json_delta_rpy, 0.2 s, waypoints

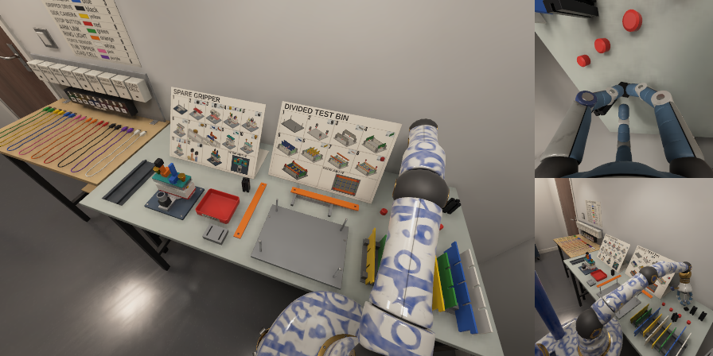R 645 -181 851, -20 -36 -91, 84 41 -35, 18, tips 0 -9 147, 11 6 148, -26 15 147. Base. Camera 14 177 1478, 63 22 -75, 33 -94 0

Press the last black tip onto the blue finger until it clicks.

{"arm": {"position": {"x": 0.0, "y": -0.2, "z": 0.3}, "grip": 0.15, "thumb": {"thumb_x": 0.0, "thumb_y": 1.4, "thumb_z": -0.4}, "index": {"index_x": -3.8, "index_y": -2.5, "index_z": -1.2}, "middle": {"middle_x": -10.2, "middle_y": 6.1, "middle_z": 0.0}}}
